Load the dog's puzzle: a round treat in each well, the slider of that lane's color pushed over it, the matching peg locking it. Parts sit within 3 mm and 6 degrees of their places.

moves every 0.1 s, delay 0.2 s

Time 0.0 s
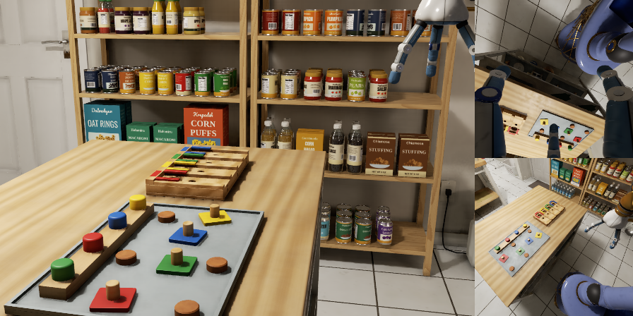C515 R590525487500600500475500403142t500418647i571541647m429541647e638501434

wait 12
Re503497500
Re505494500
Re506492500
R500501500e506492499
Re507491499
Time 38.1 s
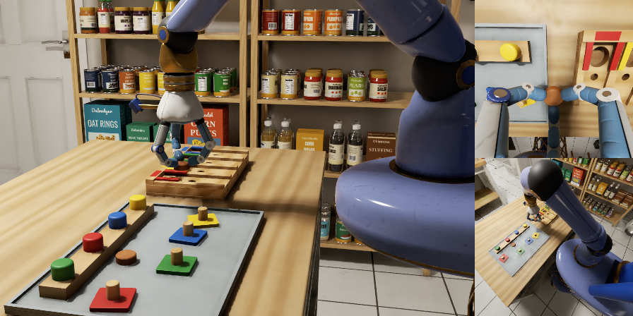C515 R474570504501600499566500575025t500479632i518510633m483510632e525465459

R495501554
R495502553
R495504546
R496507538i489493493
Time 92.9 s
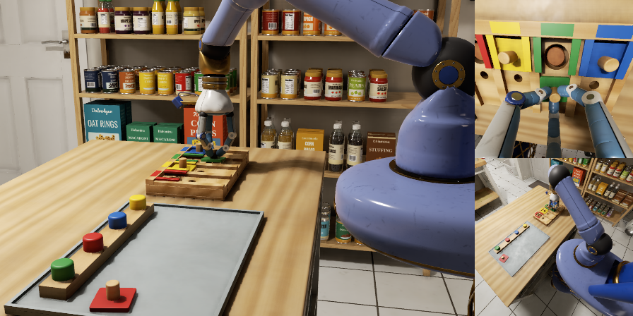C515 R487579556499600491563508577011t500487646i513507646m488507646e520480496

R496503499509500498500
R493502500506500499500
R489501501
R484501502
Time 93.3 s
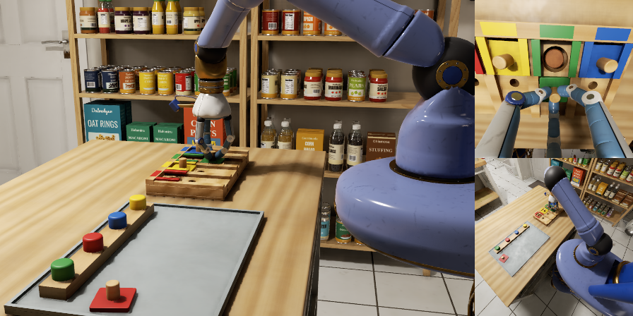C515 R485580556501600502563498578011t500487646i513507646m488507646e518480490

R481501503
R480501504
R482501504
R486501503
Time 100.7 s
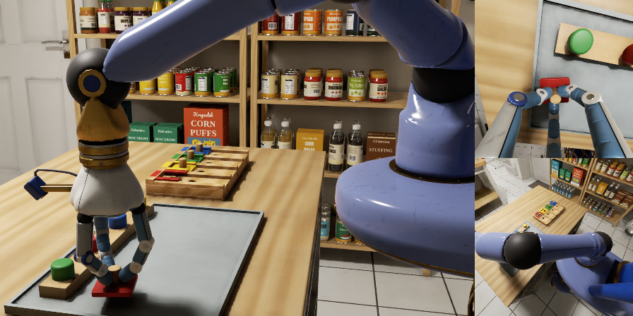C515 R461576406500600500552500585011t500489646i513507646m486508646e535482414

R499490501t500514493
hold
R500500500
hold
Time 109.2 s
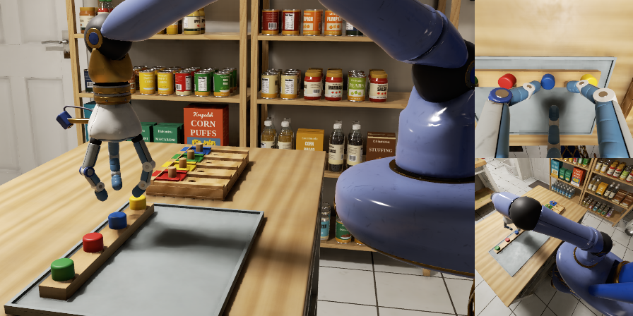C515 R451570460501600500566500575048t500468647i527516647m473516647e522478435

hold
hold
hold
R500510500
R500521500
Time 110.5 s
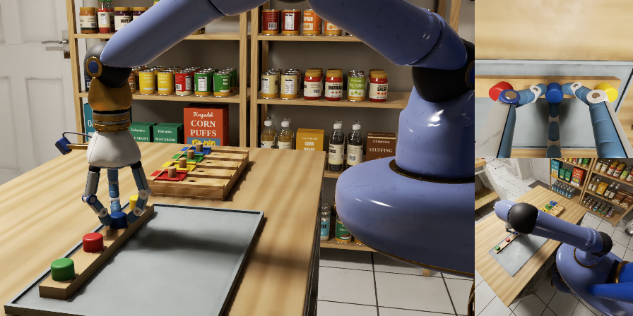C515 R451580459500600500566500575027t500480648i519511648m480511648e520483435

Rt500516492i479489488m520488489
R500498500i480489489
R500494500
R500488500
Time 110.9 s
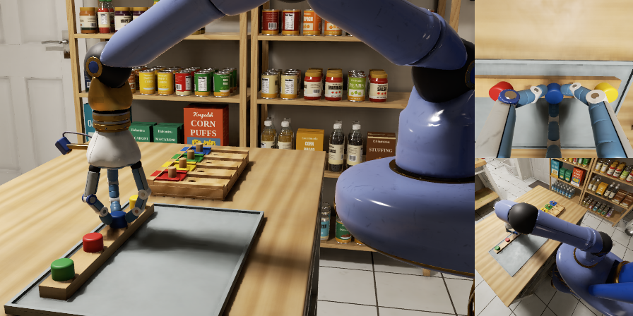C515 R451580459500600500566500575025t500480646i518510646m481510646e520483435

R500482500m519490490
R500479500
R500480500
R500483500
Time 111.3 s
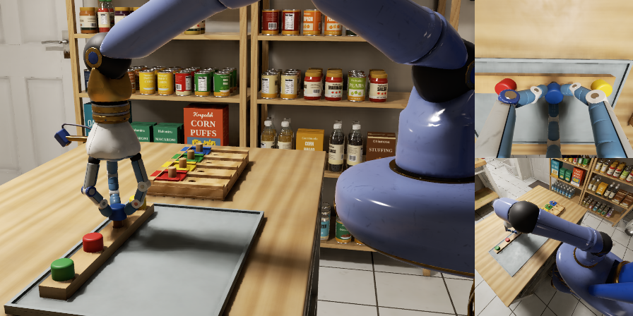C515 R451574459500600500566500575025t500480646i518510646m481510646e522479435

R500490500
hold
hold
hold
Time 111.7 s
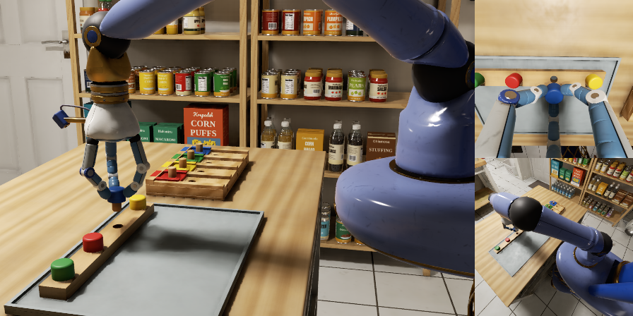C515 R451569459500600500566500575025t500480646i518510646m481510646e523478436

hold
R503496510
R507492521
R511491533
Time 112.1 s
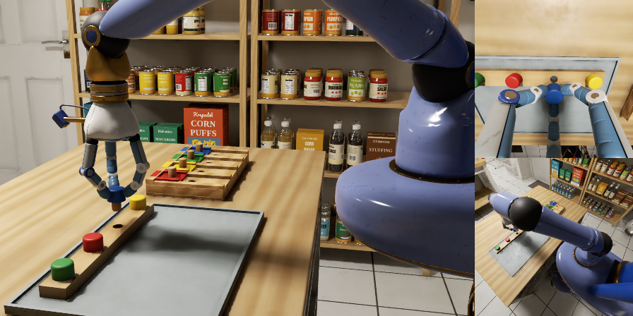C515 R451568460500600500566500575025t500480646i518510646m481510646e523477436

R513494541500500499500e500492514
R515496547
R517498551
R518499553
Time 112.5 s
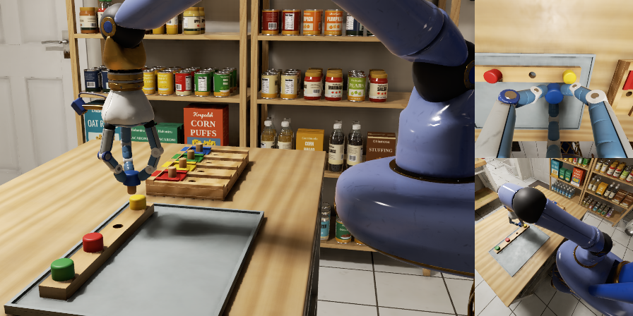C515 R456566477500600500566500575025t500480645i518510646m481510646e523473443

R517499552
R516499551
R517499552
R517499552501501499500
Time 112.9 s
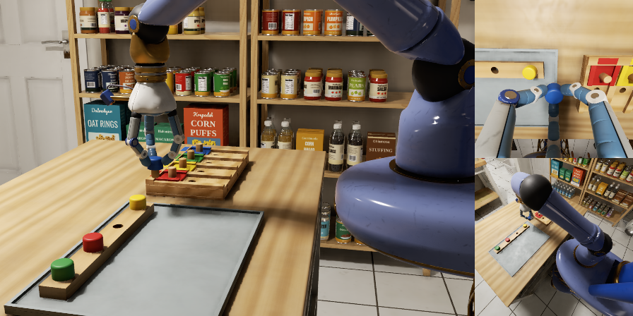C515 R463565500501600500566500575025t500480645i518510646m481510646e522470454

R516500551e494505525
R517501551e495506526
R518500551e496505529
R518499550
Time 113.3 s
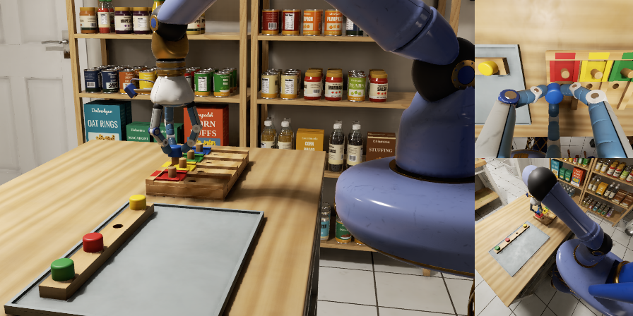C515 R471565522502600500566499575025t500480645i518510646m481510646e519472466

R517500549
R516500550
R516500551
R517500551
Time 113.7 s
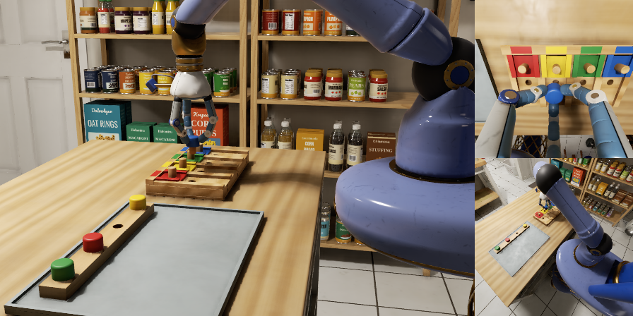C515 R478565544502600500566499575025t500480645i518510646m481510646e519474480

R516501550501500499500
R514504544
R512507537
R510509528t500514494m519489489
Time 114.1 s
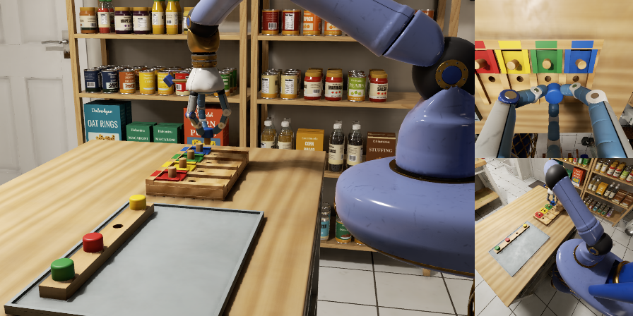C515 R484566565503600500566498575025t500480645i518510646m481510646e519480496

R507512520
R503515511
R501515504
R500510501
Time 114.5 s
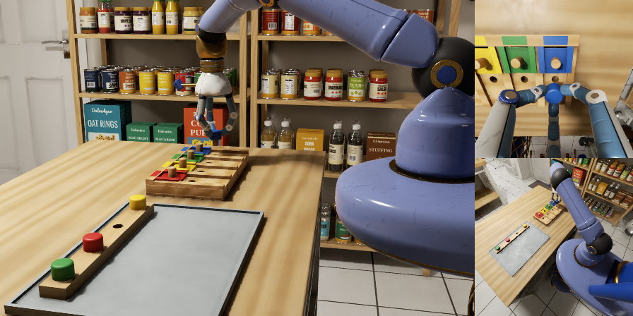C515 R487571574503600500566498575024t500480646i518510646m481510646e520486503

hold
hold
hold
hold
R501502499500500501500
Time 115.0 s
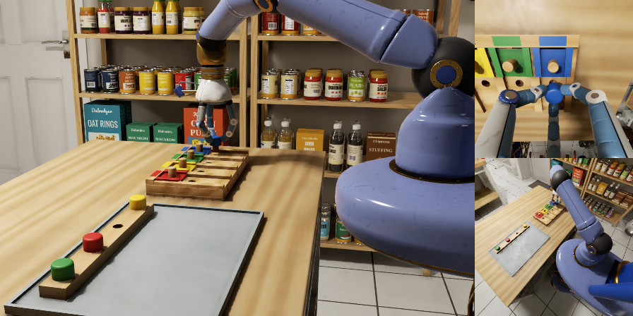C515 R487574574503600501566498575024t500480646i518510646m481510646e519487504

R501504499
R500504499
R499504500e497505499
R499504500
R500505500
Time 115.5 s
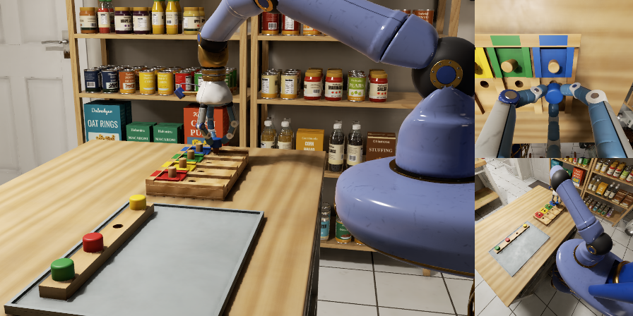C515 R487575574502600501566498575024t500480646i518510646m481510646e519488503

R500505500
R500505500
R500503500
hold
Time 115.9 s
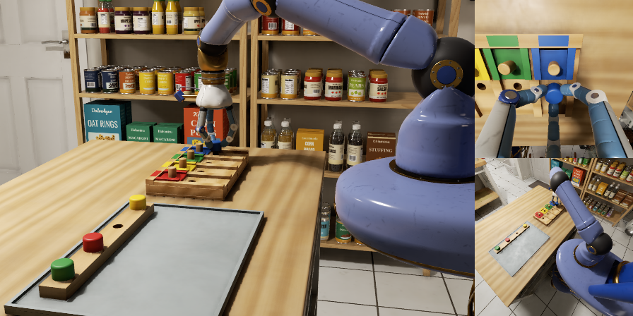C515 R487578574502600501566498575024t500480646i518510646m481510646e518489504

R500500500
hold
hold
R500503500
R500506500
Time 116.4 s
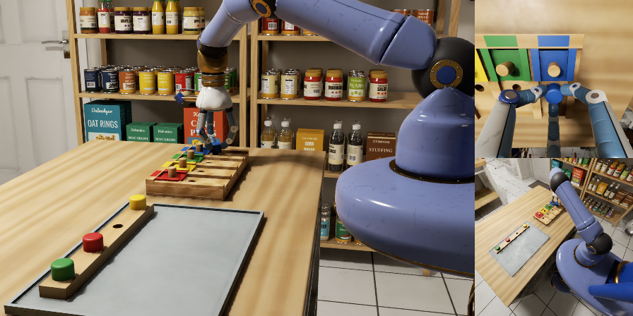C515 R487578574502600501566498575024t500480646i518510646m481510646e518489504

R500506500
R500504500t500511496i484492492m515493493
Rt500504499i495497498m505497498
Rt500499500i501500500m499500500
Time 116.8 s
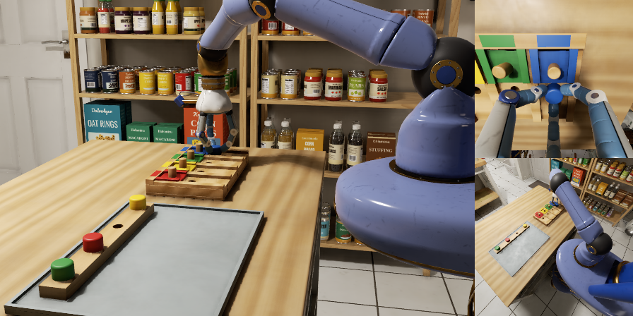C515 R487581574502600501566498575025t500480646i518510646m481510646e518490504

Ri501501500m499500500
Rt500498500i501501500m499501500
Rt500498500i502501500m499501500
Rt500497500i503501500m498502500
hold
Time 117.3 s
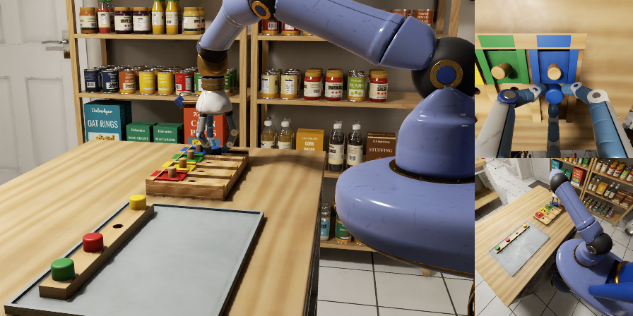C515 R487581574502600501566498575030t500478646i520511647m479511646e518490504

Ri502501500m499500500
R500499500t500498500i502501500
Ri502501500
R500498500
R500490500
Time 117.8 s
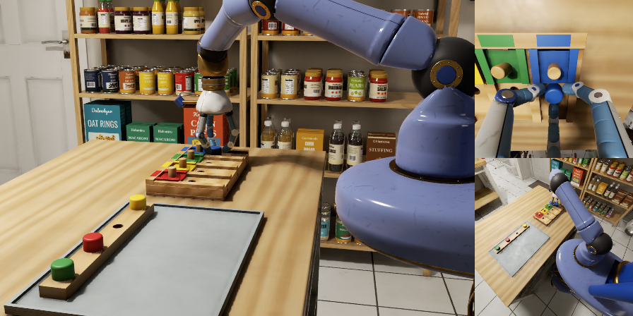C515 R487581574502600501566498575034t500475646i521513646m477512646e518490504

R500480498t500497500i503501500m499501500
R496475487t500494500i505503500m496503500
R490477472m495503500
R485484459m496503500
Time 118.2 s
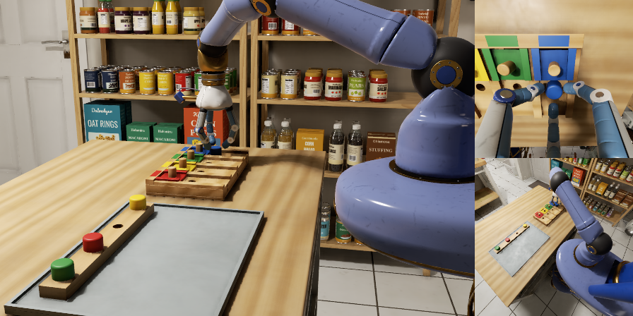C515 R487575573502600501566498575037t500473646i524514646m477512646e519486501

R483491452499500500500
R482496450
R482499449e496490463
R482500449e497493463
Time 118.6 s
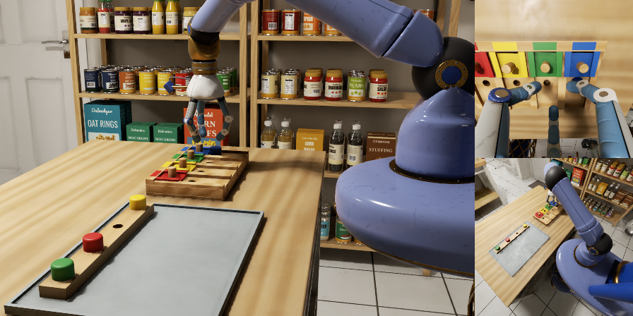C515 R481569555501600501566499575047t500469646i527516646m473516646e518477487

R482500449e499493466
R482500450e500494468
R481500451e501496469
R481500450e502497470
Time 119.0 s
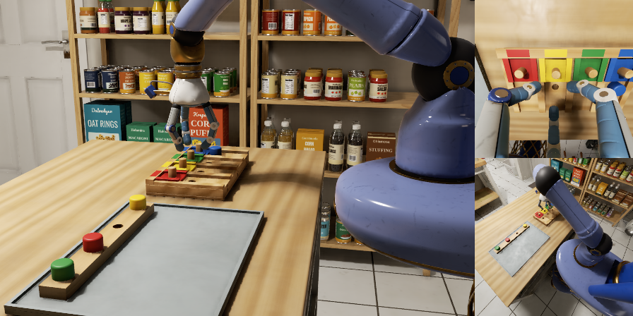C515 R473569533501600501566499575047t500469646i527516646m472516646e517474471

R483499449e503497471
R483499450e504498472
R483500450499500501500e504500473
R483501451
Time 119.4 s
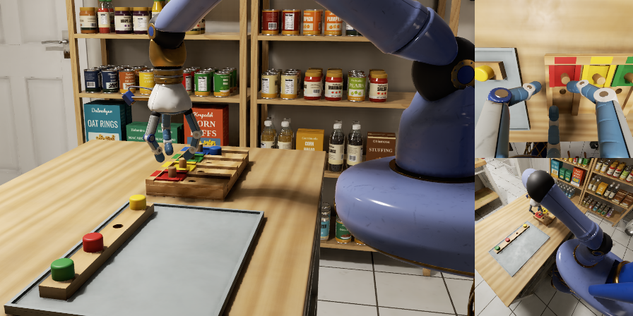C515 R466569511501600501566499575047t500469646i528516646m472516646e519473459

R484501454
R486501461
R489502468
R491502476
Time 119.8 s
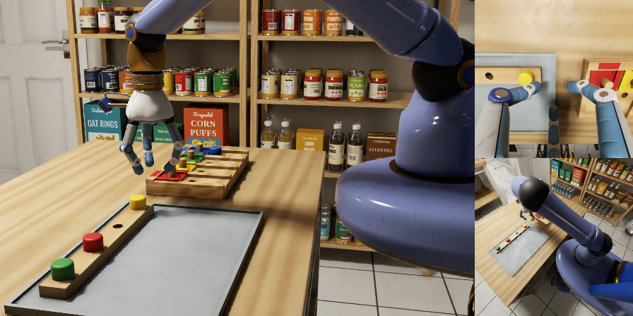C515 R458569491501600500566500575047t500469646i528516646m472516646e520474449

R493502482
R497501490
hold
hold
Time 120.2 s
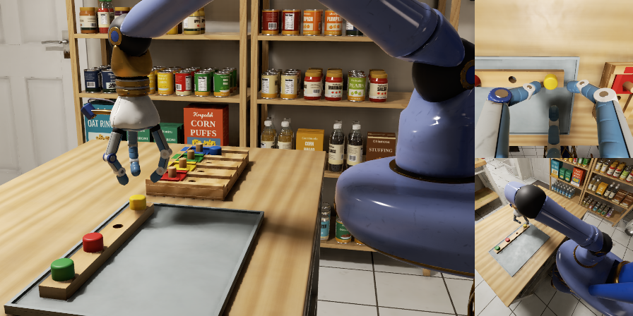C515 R455570481501600500566500575047t500469646i528516646m472516646e520476445

R500500501
hold
hold
R500510501
R500520501
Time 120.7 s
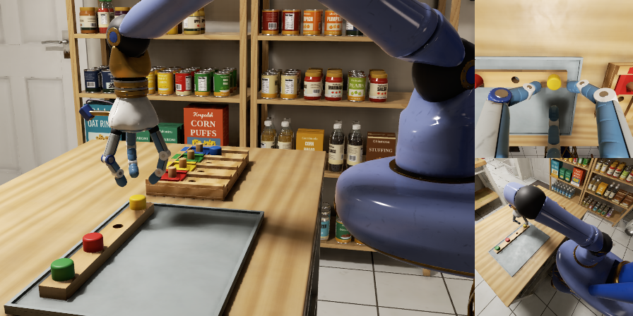C515 R455570481500600500566500575047t500469646i528516646m472516646e520476445

R500523501
R500519500t500502500i498499500m502499500
R501512500t500507500i493496500m507496500
R500505501t500511500i490494500m510494500
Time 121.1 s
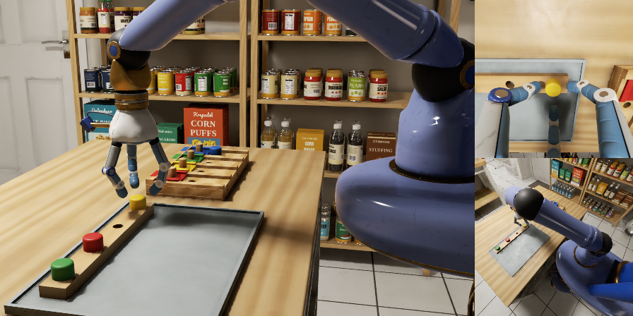C515 R455578481501600500566500575047t500469646i527516646m472516646e517480446

Rt500511500i490494500m510494500
R500500500t500506500i495497500m505497500
Rt500503498i494497497m506497497
Rt500509495i487492492m514492492
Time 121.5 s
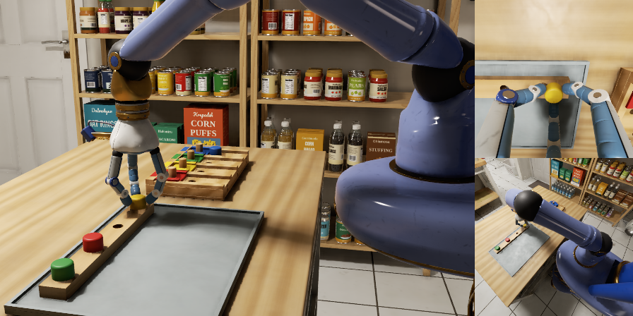C515 R455580482500600500566500575027t500479647i519511647m481511647e517480446

Rt500514492i481489488m520489488
R500499500t500514493m519490489
R500494500i482491491m518490490
R500488500
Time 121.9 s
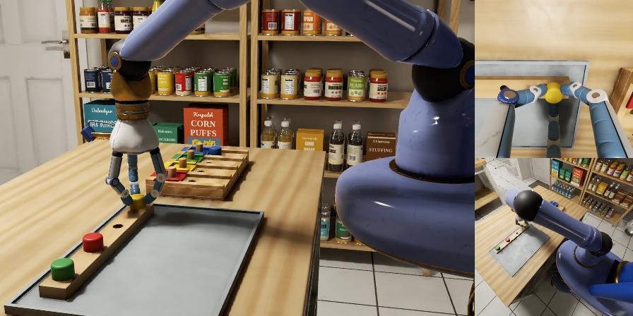C515 R455580481500600500566500575025t500480645i518510645m482510646e517480446

R501482500
R500479500
R500480500
R500482500e505495497
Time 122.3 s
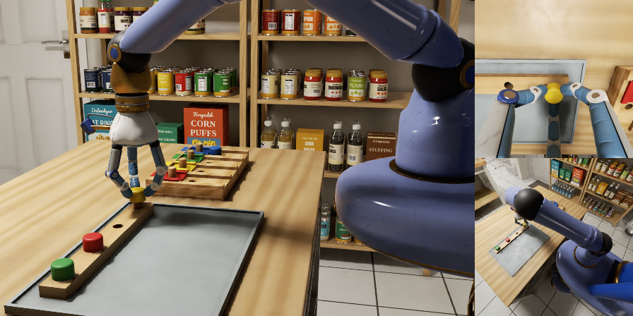C515 R455575481500600500566500575025t500480645i518510646m482510646e519477446

R500489500
hold
hold
hold
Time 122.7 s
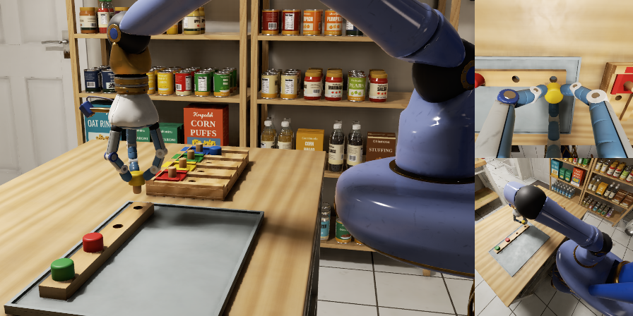C515 R455568481500600500566500575025t500480645i518510646m482510646e520475445

hold
R505497509
R509493519
R514491531
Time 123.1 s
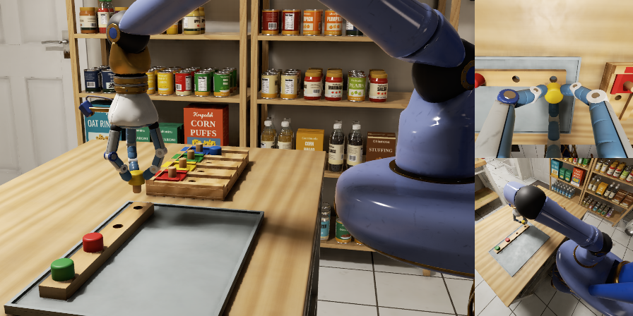C515 R456568483501600500566500575025t500480645i518510646m482510646e520475446

R518493540
R521496546501500499500
R522498548
R522499548
